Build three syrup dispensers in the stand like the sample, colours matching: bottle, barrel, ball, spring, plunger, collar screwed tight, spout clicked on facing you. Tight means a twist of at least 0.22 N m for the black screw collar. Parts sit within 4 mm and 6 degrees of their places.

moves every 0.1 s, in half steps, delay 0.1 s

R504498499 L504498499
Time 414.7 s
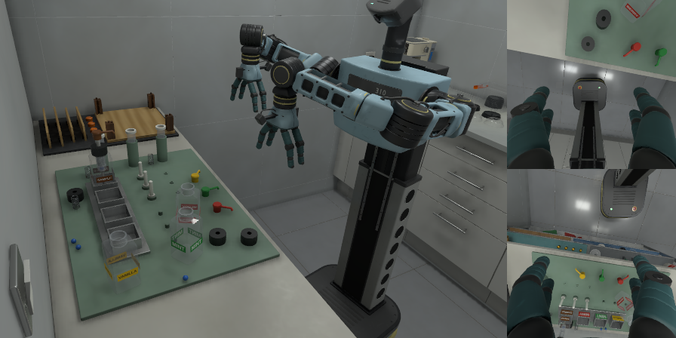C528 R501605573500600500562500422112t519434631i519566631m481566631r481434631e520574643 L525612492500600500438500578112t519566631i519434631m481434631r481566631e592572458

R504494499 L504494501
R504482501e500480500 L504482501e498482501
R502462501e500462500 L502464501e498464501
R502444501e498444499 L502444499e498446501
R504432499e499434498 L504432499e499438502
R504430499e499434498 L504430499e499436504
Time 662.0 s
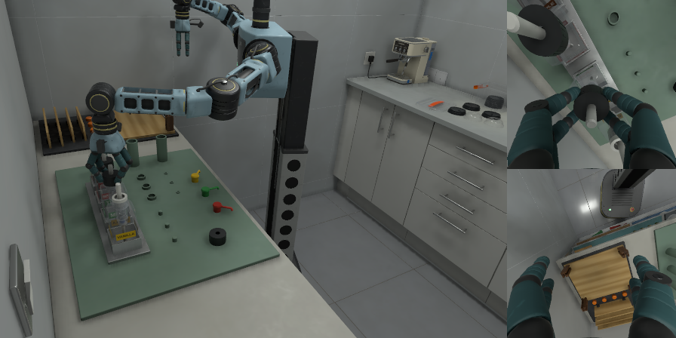C528 R426592697500600500514500401112t519434631i519566631m481566631r481434631e477561749 L410633484500600500600500494029t519523631i519477631m481477631r481523631e484581505

Li501511496m501512496r501488496
Li501511496m501512496r501488496
L503500500500524500500i501511497m501512496r501489497
L503500500500568500500i501511497m501512497r501489497
L503500500498610501500i501511497m501512497r501489497
L503500500498636501500i501511497m501512497r501489497
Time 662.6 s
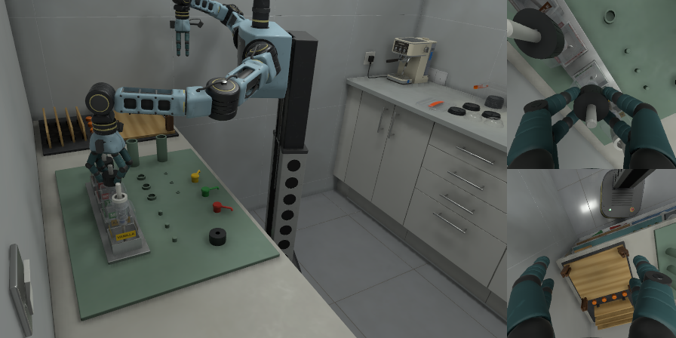C528 R426592697500600500514500401112t519434631i519566631m481566631r481434631e477561749 L410633484500600501597500474029t519523631i519477630m481477631r481522631e484580505

L503500500498646501500i501511497m501512497r501489497
L503500500500648500500i501511497m501513496r501489497
L501500502500650500500i501511497m501513496r501489497
L501500502500650500500i501511497m501512496r501489497
L501500502498650501500i501511497m501512497r501488497
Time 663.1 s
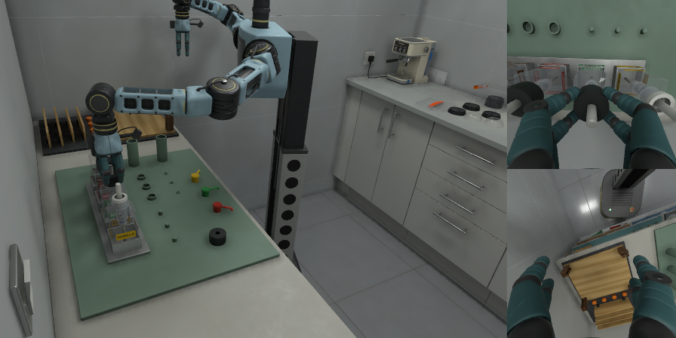C528 R426592697500600500514500401112t519434631i519566631m481566631r481434631e477561749 L410633484500600501530501405029t519523631i519477630m481477631r481522631e484580505

L503500500500648503500i502511497m502512497r502488497
L503502500500648503500i502511497m502512497r502488497
L503502500500650500500i502511497m502512496r502488496
L503500500498650501500i502511497m502512496r502488496
L503500500498650501500i502511497m502512496r502488496
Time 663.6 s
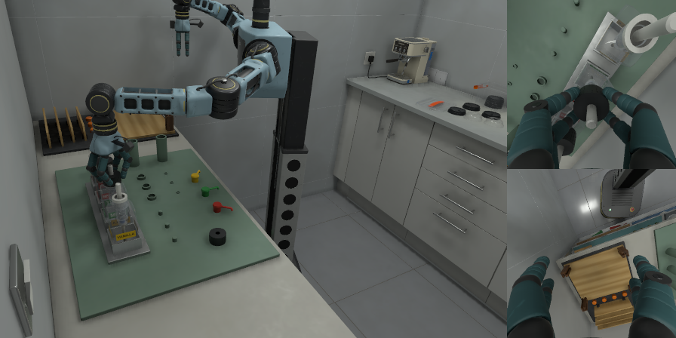C528 R426592697500600500514500401112t519434631i519566631m481566631r481434631e477561749 L410633484499600501433500426029t519523631i519477630m481477631r481522631e484580505

L503500500498650501500i502511497m502512497r502488497
L503500500500650500500i502511497m502512497r502488497
L504500502500648500500i502511497m502512497r502488497
L504500502500648500500i502511497m502512496r502488496
L503500500498650501500i502511497m502512496r502488496
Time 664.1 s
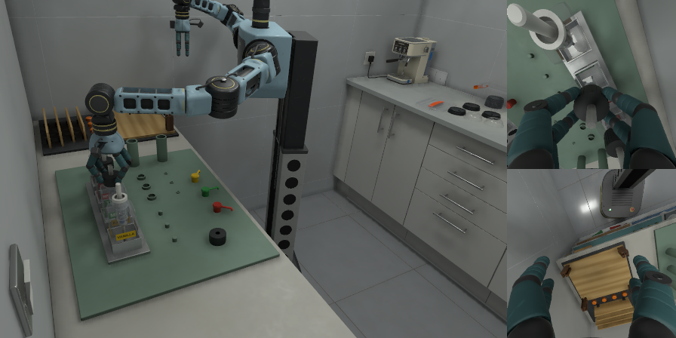C528 R426592697500600500514500401112t519434631i519566631m481566631r481434631e477561749 L410633484500600501402500520029t519523631i519477630m481477631r481523631e484579505

L503500500500650503500i502511497m502512496r502488496
L503500500500650503500i502511497m502512497r502488497
L503500500500648500500i502511497m502512497r502488497
L503500500500648500500i502511497m502512497r502488497
L501500502500650500500i502511497m502512496r502488496
